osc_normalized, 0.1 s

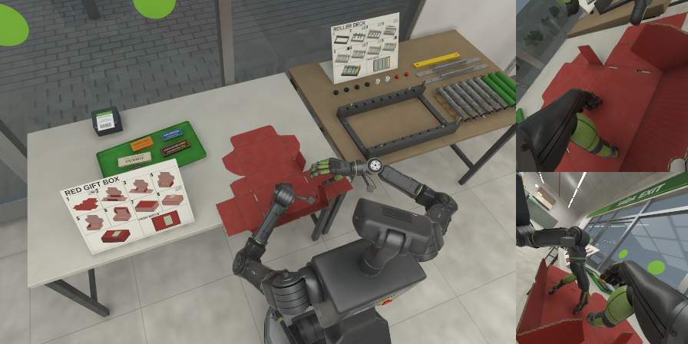R 450 -108 148, 23 67 -71, 23 67 71, 71, tips 15 4 124, 21 90 126, 4 90 125, -12 91 122, -27 89 109. L 463 22 19, -3 3 -100, -87 48 4, 88, tips 15 5 124, 21 -99 125, 4 -98 125, -12 -99 122, -27 -98 106. Base. Camera -155 415 1319, 51 -21 -83, -35 -94 2

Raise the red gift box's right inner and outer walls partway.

[0.003, -0.148, -0.029, 0.000, -0.002, 0.014, -0.48, 0.000, 0.000, 0.000, 0.000, 0.000, 0.000, 0.000, 0.000, 0.000, 0.000, 0.000, 0.000, 0.000, 0.000, 0.000, 0.001, 0.004, -0.001, 0.000, 0.000, 0.000, -1.00, 0.000, 0.000, 0.000, 0.000, 0.000, 0.000, 0.000, -0.004, -0.006, 0.000, 0.000, 0.000, 0.000, 0.000, 0.000, 0.000, 0.000, 0.000]
